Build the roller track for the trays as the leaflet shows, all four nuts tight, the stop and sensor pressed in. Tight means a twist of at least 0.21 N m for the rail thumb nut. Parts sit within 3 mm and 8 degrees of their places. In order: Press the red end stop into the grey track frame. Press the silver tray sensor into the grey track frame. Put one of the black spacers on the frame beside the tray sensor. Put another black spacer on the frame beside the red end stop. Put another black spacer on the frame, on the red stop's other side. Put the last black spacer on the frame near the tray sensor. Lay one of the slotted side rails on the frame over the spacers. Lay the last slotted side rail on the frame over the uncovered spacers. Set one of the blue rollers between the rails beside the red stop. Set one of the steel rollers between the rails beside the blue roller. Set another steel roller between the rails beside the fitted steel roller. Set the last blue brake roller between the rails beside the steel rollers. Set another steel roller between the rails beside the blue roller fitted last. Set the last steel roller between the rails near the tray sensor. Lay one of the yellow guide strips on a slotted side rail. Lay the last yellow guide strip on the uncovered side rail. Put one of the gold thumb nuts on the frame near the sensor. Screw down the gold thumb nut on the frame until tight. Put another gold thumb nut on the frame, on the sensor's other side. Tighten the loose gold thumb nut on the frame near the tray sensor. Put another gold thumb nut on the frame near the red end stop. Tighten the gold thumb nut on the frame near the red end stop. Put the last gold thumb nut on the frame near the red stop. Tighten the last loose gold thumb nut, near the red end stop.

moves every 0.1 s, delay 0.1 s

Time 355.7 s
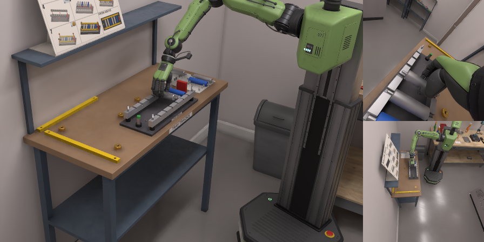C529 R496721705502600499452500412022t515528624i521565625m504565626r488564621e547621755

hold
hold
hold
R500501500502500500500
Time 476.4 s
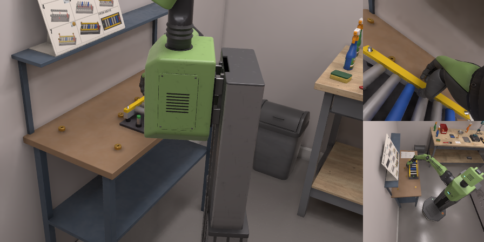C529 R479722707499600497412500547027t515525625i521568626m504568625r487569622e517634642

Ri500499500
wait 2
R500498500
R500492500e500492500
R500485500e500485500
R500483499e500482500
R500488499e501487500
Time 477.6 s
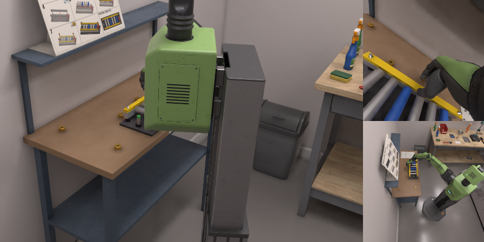C529 R479716708499600497412500547027t515525625i521568626m504568625r487569622e517628642

hold
Rt500499500i500501500
Rt500493501i501509502m500505501r500497499
Rt500481502i501522502m500516502r501483489
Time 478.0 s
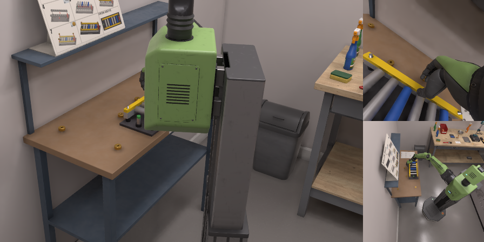C529 R479716707499600497411500547031t515523625i521571626m504569626r487568621e517628642

Rt500470500i502528500m501528501r502472470
Rt500471497i502524497m502531499r502476453
Ri501516496m502522498r502490463
Rt500491498r500501480
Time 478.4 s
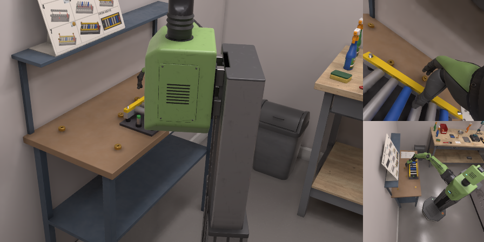C529 R479716708499600497411500547096t515491624i523602625m506603626r490539575e517628642

Rr500501492
Rr500500495
R496500498t500511502i500490502m500494500
R482498494501498498500t500517502i500484502m500488500
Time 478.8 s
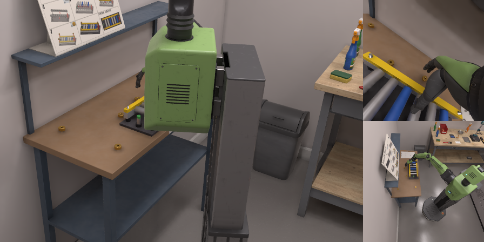C529 R479716707499600497412500547096t515490624i523603625m506605625r490540566e517628642

R467497488502496497500t500515501i500486501m500488500
R456496482502494496500t500510500i500490500m500488500
R452497476502494497500t500510500i500491500m500488500
R451500473503496499500t500513500i500490500m500488500
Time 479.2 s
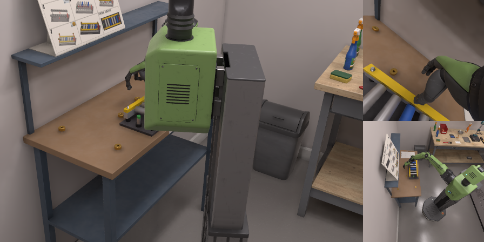C529 R461715701504600499408504540064t515508625i523586626m506588625r490540566e508621644

R454504470504499503500t500511500i500490500m500488500
R458507467504503507500t500500499i500500499m500499500
R463509462504506510500t500505499i500497499m500496499r500501498
R469510457503508511500t500503500i500496500m500495500r500501500
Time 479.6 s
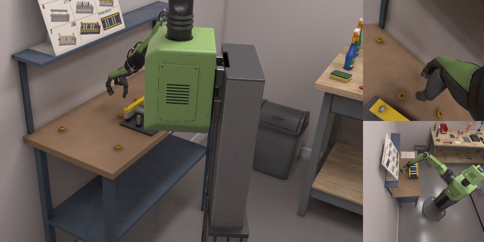C529 R442718688496600506410494543048t515516624i523579625m506580625r490540565e506620644

R475509453501508509500t500502500i500497500m500497500
R482507451500506506500r500500501
R489504452500504502500t500502500i500499500m500499500
R494502459t500499500i501500500m500499500
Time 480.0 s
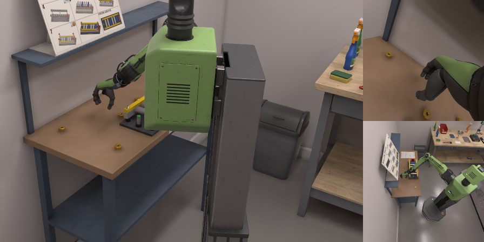C529 R433721668488599508415486551042t515519624i523576625m506576625r490541566e511625643

R497500471499501500500t500502500i500499500m500498500
R499499485t500499500i500499500
Rt500501500
Rt500499500
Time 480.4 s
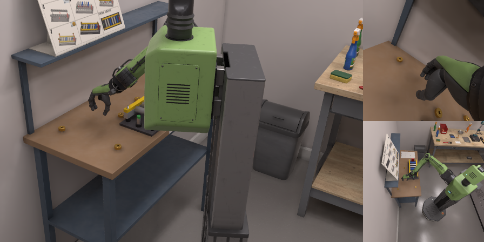C529 R432721660488599508416486552040t515519624i523574625m506574625r490541566e511625643

Rt501500500
R500500500t501500500
Rt500501500
Rt499500500 B500500505
B500500517
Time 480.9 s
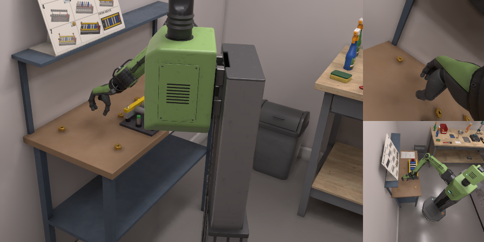C529 R431721660488599507415486552040t515519624i523574625m506574625r490541566e511625643

B500500533
B500500548
R498499498 B500500559
B500500567
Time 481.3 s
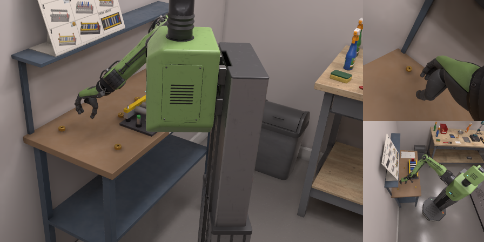C529 R413721648487599506409486540040t515519624i523574625m506574625r490541566e494625641

B500500571
B500500573
R500500499 B501500570
R500500499 B501500563
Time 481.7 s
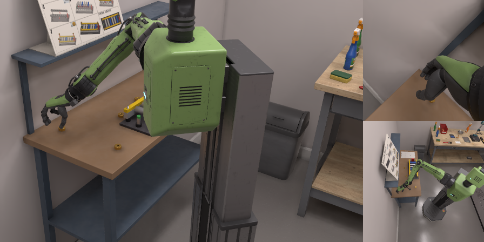C529 R388721622486599503403486520040t515519624i523574625m506574625r490541566e469625633

B501500553
B500500541
R501500501 B500500526
R501500502 B500500511
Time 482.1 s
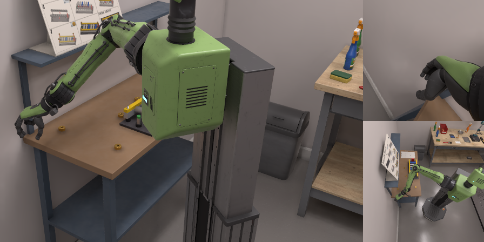C529 R375721604486599501401486507040t515519624i523574625m506574625r490541566e454625625

hold
R500500501
hold
hold
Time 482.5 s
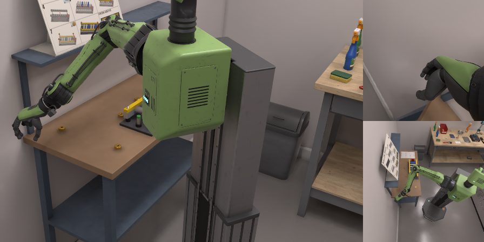C529 R375721604486599501401486507040t515519624i523574625m506574625r490541566e454625625

hold
R500502500e500502500
R500509500e500509500
R500516500e500516500
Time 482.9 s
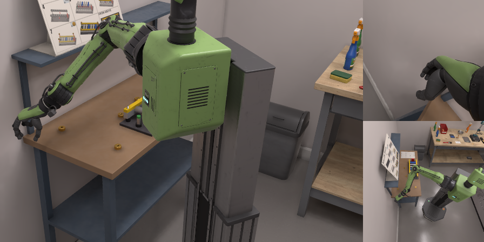C529 R375722604486599501401486507040t515519624i523574625m506574625r490541566e454627625

R500520499e499520500
R499517499e499517500
R500510500e499510500
R500503500e500503500
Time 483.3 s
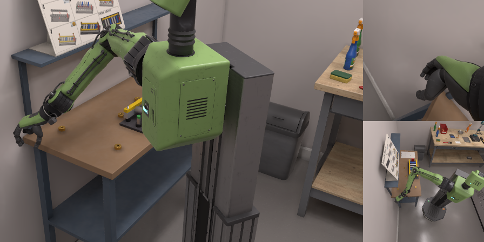C529 R375729604486599501401486507040t515519624i523574625m506574625r490541566e454634625

hold
hold
hold
R500501502
R500504513499497498500
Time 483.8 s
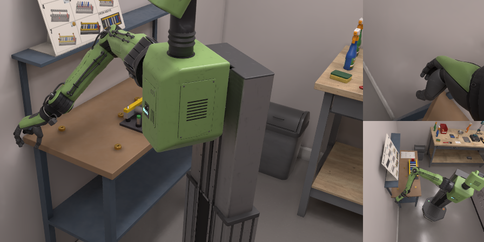C529 R375730604486599501401486507040t515519624i523574625m506574625r490541566e454634625

R501507526499493495500
R505508537498491492500
R511507543497489491500
R516503543497487490500
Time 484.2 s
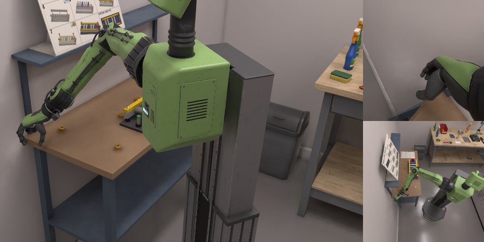C529 R378733616495600497400494497040t515519624i523574625m506574625r490541566e452631625

R521499541497487490500
R524494541495490492500
R525491542493493494500
R524490544495498497500
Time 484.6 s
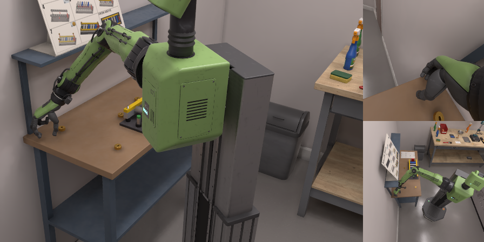C529 R388732633508599490402506480040t515519624i523574625m506574625r490541566e454631625

R521492543498502499500
R514496537502505501500
R506500529505507502500
R501503518506507502500
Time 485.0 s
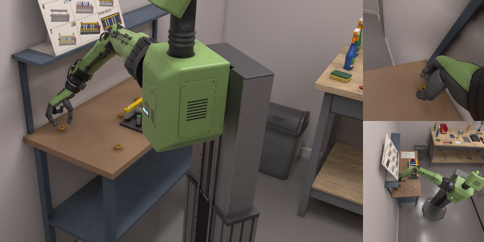C529 R396729650508599489402506484040t515519624i523574625m506574625r490541566e458634626

R500505510505505501500
R499506504503503501500
R499505501502502501500
R499503500
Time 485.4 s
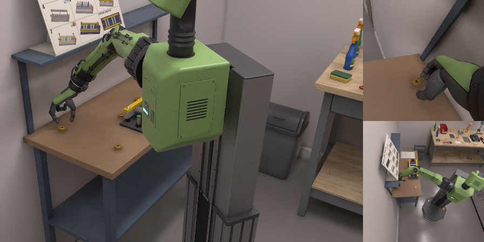C529 R396731654505600494401505491040t515519624i523574625m506574625r490541566e459635626

R500501500501501500500
hold
hold
hold
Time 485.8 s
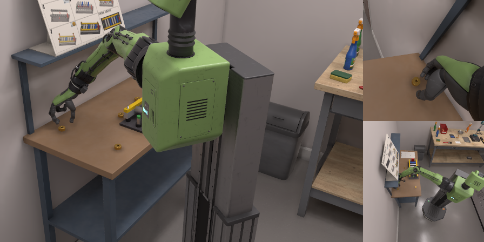C529 R396731655505600495400505492040t515519624i523574625m506574625r490541566e459635627

hold
R497503494500501500500
R494506489501503501500
R494509489502504502500
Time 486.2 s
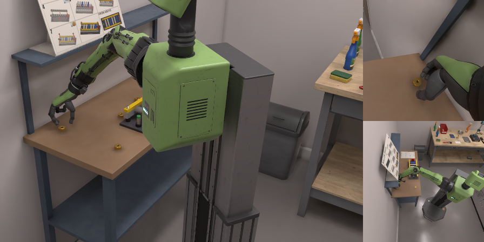C529 R395733652505600496400504494040t515519624i523574625m506574625r490541566e459635626

R497510493502505502500
R500509497502505502500
R501508499502503502500
R500507499502502502500
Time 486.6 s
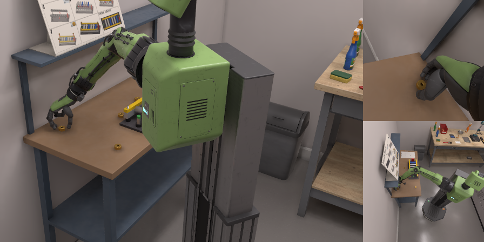C529 R394737651501600499400501500040t515519624i523574625m506574625r490541566e461637627

R500505500501502502500
hold
hold
hold
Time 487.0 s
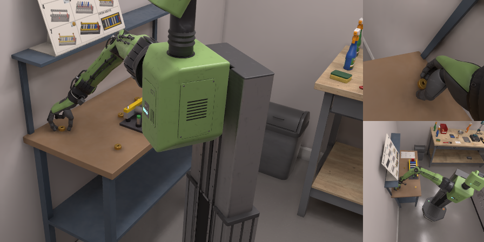C529 R394738651500600500400500502040t515519624i523574625m506574625r490541566e462638627

Rt500505500i500495500m500495500
hold
Rt500505500i500495500m500495500
Rt500504500i500495500m500495500
Rt500504500i500495500m500495500
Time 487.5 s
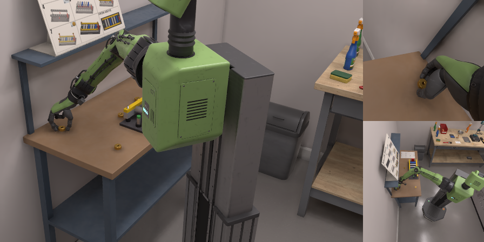C529 R394738651500600500400500502028t515525624i523568625m506568625r490541566e462638627

Rt500504500i500495500m500495500
Rt500504500i500495500m500495500
Rt500501500i500499500m500499500
Rt501506498i500498499m500498498r500500499
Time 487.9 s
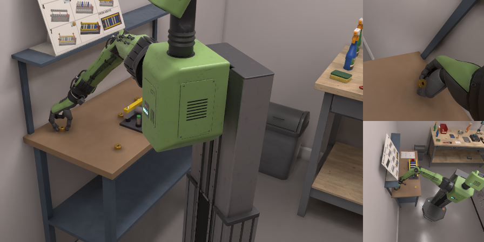C529 R394738651500600500400500502022t515526625i524564626m506564626r490541566e462638627

Rt501511497i499497499m500496498r500500497
Ri499496499
Ri499495499m500495499r500500497
Rm500494498r500500497
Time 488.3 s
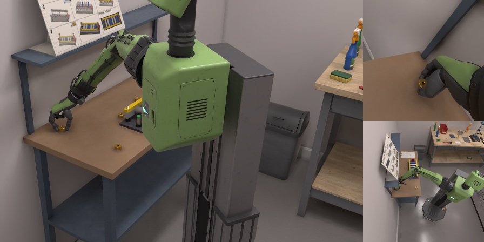C529 R394738651500600500400500502021t515528624i523564626m506565625r490541563e462638627

hold
Rm500495498r500500497
R500498500
R500491500r500501497e500492500
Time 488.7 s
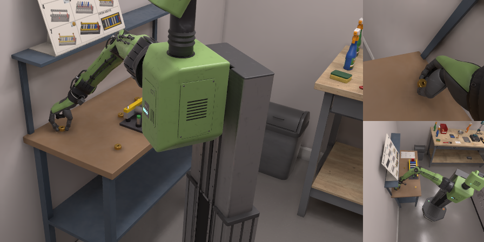C529 R394738651500600500400500502021t515528624i523564626m506564625r490541559e462638627

R500482500e500483500
R500475499e499476500
R501472499r500501498e497474500
R501472499e497474500
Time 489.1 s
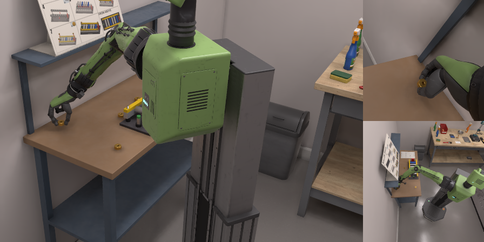C529 R394729651500600499400500502021t515528624i523564626m506564625r490542557e461629627

R501476500e499477500
R502482499e504482500
R502491499
hold
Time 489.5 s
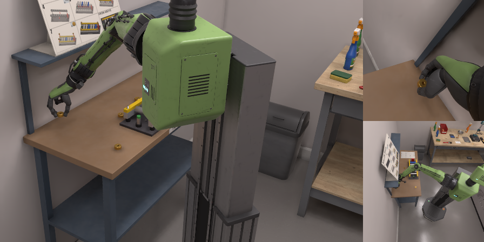C529 R394721651500600500400500502021t515528624i523564626m506564625r490543556e462621627

R499500500
hold
hold
R501503485500495499500
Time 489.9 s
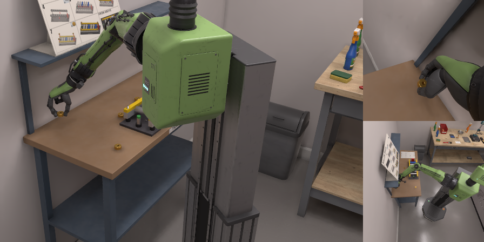C529 R394721651500600500400500502021t515528624i523564626m506564625r490543556e462622627

R503507469501490499500
R504509457501486498500
R506509450501485498500
R507508447500484498500
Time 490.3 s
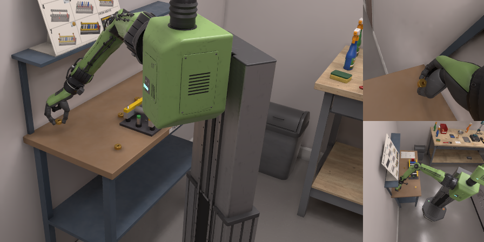C529 R395725634502600501401502484021t515528624i523564626m506564625r490543556e461620627

R509505447500483498500
R512503447500483499500
R514501447500483499500
R516499448500484500500
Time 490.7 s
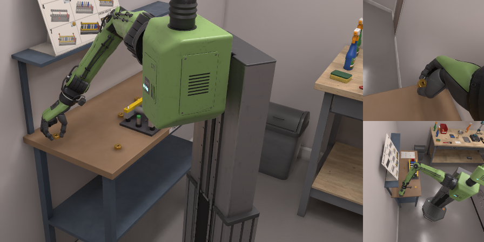C529 R398727611504600502409504460021t515528624i523564626m506564625r490543556e459618627

R518497449499484500500
R521495450499483500500
R522493452499483500500
R524491453499484500500
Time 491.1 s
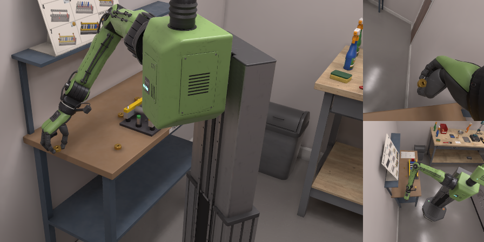C529 R406725589503600503421504439021t515528624i523564626m506564625r490543556e457616626

R525490453498484500500
R526488455498484501500
R526487459498485501500
R523487467498488501500
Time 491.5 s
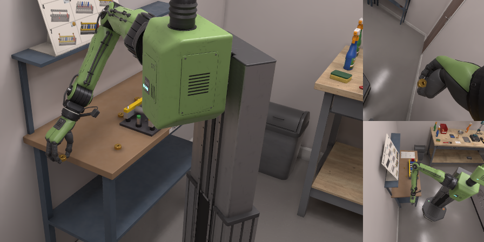C529 R416720570501600501437501422021t515528624i523564626m506564625r490543556e455614626

R517490476498491501500
R509494487499495500500
hold
hold
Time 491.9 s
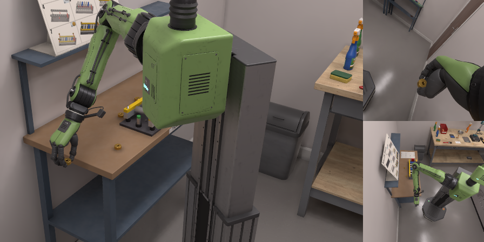C529 R420717563500600500444500417021t515528624i523564626m506564625r490543556e454613625

R500500500
B500500501
B500500507
B500500519
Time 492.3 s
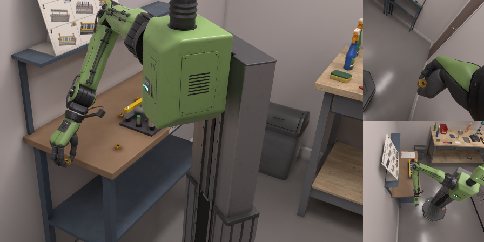C529 R420717562500600500445500417021t515528624i523564626m506564625r490543556e453613625

B500500533
R499499498 B500500546
B500500557
B500500565
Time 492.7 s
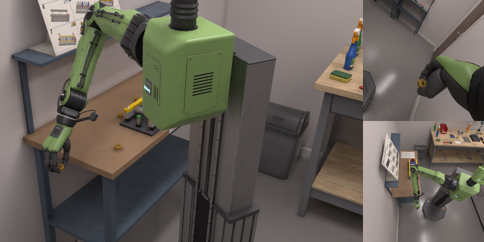C529 R415717549500600500456500410021t515528624i523564626m506564625r490543556e440613615

B500500571
B500500575
B500500577
B500500575
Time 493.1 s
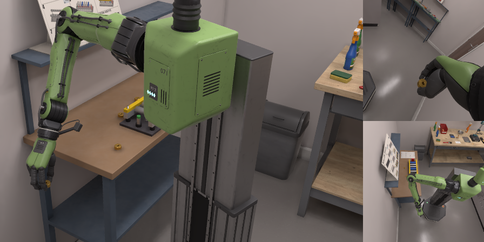C529 R410717525500600500476500403021t515528624i523564626m506564625r490543556e420613595

B500500571
B500500564
B500500555
B500500545
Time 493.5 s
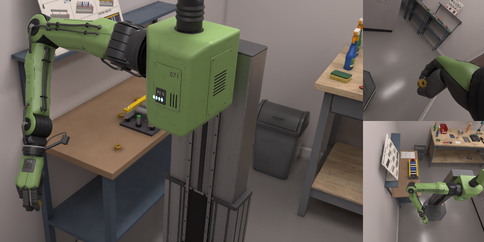C529 R411717504500600500496500400021t515528624i523564626m506564625r490543556e407613574

B500500532
B500500519
R500500501
B495500499
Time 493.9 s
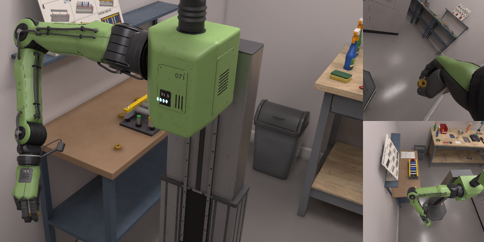C529 R412717496500600500502500400021t515528624i523564626m506564625r490543556e403613567

B489500496
R501500502 B482500495
B475500493
B468500492
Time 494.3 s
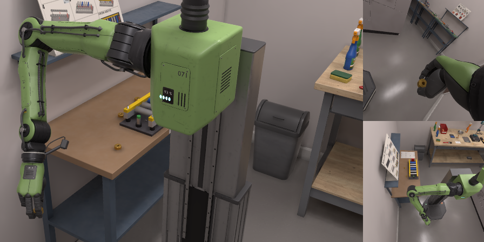C529 R415718504500600500501500400021t515528624i523564626m506564625r490543556e407613575

B463500491
Rt500509498i499494498r500501500 B457501489
B452501488
B447501489
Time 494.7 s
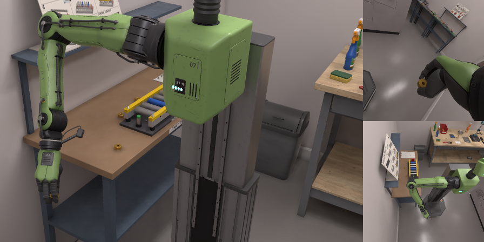C529 R423718523500600500498500400021t514528624i523563625m506564625r490543556e418613594

B442501488
B438501487
B435501486
B432501485
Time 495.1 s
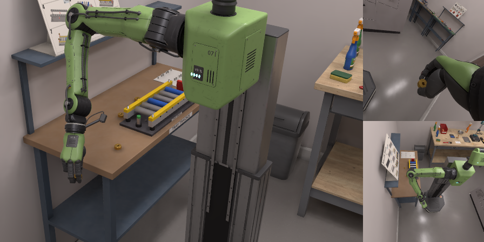C529 R437718550500600500494500400021t514528624i523563625m506564625r490544556e434613620

B429501484
B427501484
B427501484
B427501484
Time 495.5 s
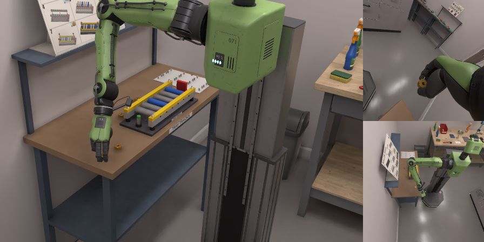C529 R454717580500600500489500401021t514528624i523563625m506564625r490544556e455613651

B426501483
Rt502510498i500496499 B427501483
B429501484
B430501484
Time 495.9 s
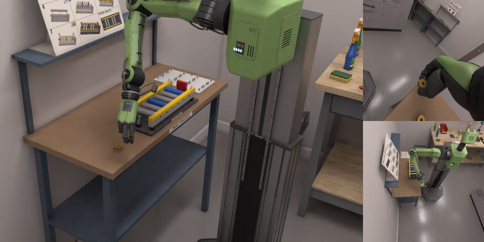C529 R474717611500600500484500401021t515528624i524563625m506564625r490544556e478613681

B433501485
B436501486
B440501487
B444501488
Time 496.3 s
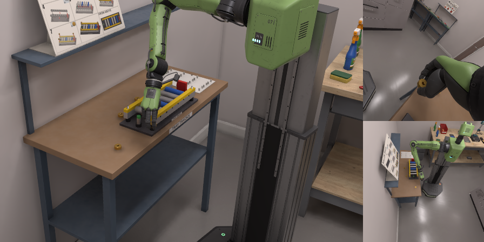C529 R492717637500600500480500402020t515528624i524563625m506564625r490544556e499613707

B449501489
B454501490
B460501492
B466500494
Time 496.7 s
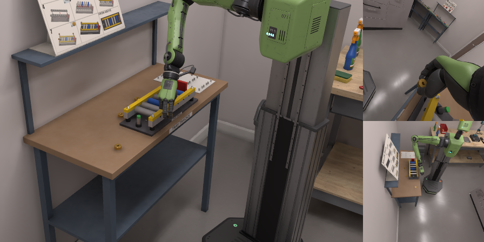C529 R506717655500600500477500403020t515528624i524563625m506564625r490544556e515613725

B472500495
B479500495
B485500496
B492500498
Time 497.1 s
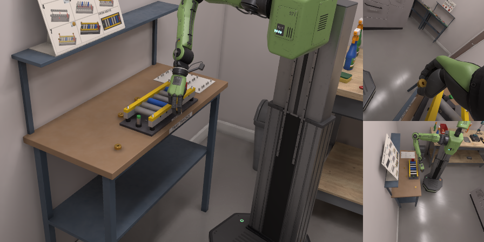C529 R513717664500600500475500403020t515528624i524563625m506564625r490544556e523613734

hold
hold
hold
R500504500e500504500
